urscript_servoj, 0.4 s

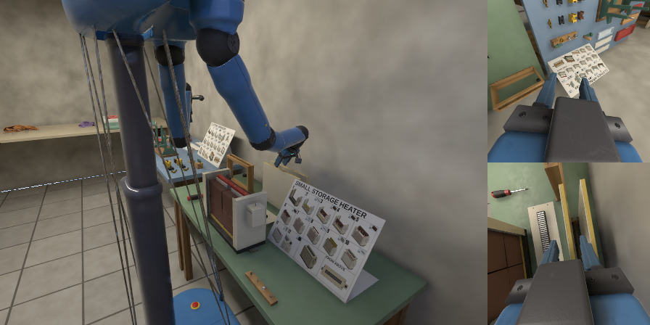R joints -21 31 58 33 -77 -73, 584 104 272, 0 58 -82, 100 -1 0, 43. L joints 63 6 132 0 -97 97, 288 624 466, 29 57 -77, 23 73 64, 46. Torso joints 844. Base. Camera -244 -877 708, 49 81 -32, 85 -52 0
servoj([-0.3629, 0.5473, 1.0133, 0.5827, -1.3519, -1.2712]) # right
rq_move(139) # right
servoj([1.1014, 0.0988, 2.3018, 0.0026, -1.7014, 1.6964]) # left
rq_move(129) # left
set_torso([0.844])
set_base([0.000, 0.000, 0.0000])

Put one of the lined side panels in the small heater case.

servoj([-0.3630, 0.5529, 0.9834, 0.5856, -1.3320, -1.2847]) # right
set_base([0.000, 0.000, 0.0002])
